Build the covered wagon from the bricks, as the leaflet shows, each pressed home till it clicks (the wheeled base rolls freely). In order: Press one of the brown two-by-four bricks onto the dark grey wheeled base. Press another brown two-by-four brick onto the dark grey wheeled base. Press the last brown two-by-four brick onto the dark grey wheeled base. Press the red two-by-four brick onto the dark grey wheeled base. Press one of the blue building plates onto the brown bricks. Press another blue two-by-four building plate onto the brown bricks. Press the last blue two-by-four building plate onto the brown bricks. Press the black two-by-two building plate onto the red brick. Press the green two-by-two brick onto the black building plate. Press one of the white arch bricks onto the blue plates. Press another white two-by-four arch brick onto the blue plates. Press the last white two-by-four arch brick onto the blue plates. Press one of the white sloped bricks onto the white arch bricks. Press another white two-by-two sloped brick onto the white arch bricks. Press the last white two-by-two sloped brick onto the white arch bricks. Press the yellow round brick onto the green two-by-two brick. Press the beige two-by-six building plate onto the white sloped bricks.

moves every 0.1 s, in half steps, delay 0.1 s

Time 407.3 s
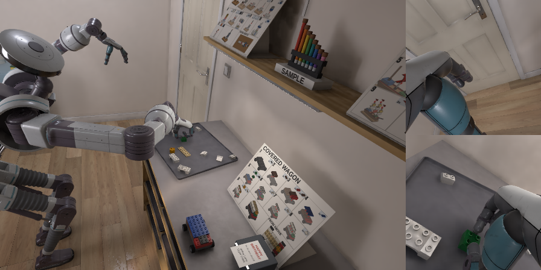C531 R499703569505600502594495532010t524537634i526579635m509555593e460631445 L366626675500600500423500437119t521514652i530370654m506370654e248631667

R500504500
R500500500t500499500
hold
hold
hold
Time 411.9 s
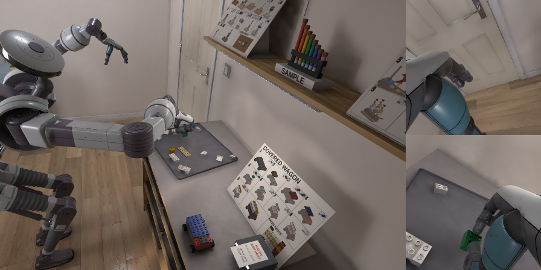C531 R499691568505600502595495532007t524539633i526576635m509555583e459626443 L366627675500600500423500437119t521514652i530370654m506370654e248631667

R514468422e483492432
R522476409m500500501e477496415
R521490401m500500499e472504408
R519494401e469508411
R520490403m500499500e466506414
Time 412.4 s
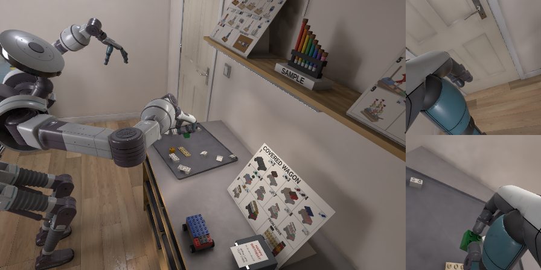C531 R503682547505600502595495532007t524539633i526576635m509555583e454623423 L366627675500600500423500437119t521514652i530370654m506370654e248631667

R519492401m500500501e463504418
R520496399
R522494398m500500501
R522498398
R524496397
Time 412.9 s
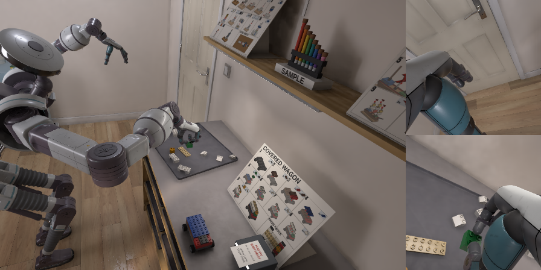C531 R508680520505600502595495532007t524539633i526576635m509555583e443626401 L366627675500600500423500437119t521514652i530370654m506370654e247630667

R522496398e451510431 Le500502500
R521498396e451508435
R520496399m500500499e450512440
R520498399t501504498i501496498m500501498e450514444
R521496401m500501497
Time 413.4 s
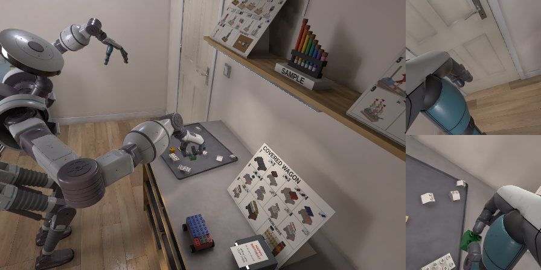C531 R514679493505600502595495532006t524539633i526576635m509555583e430630382 L366626675500600500423500437119t521514652i530370654m506370654e247631667

R520498399
R520498399t500505498m500500498
R518496399i501495498m500500498
R515496401t500506498
R515494401
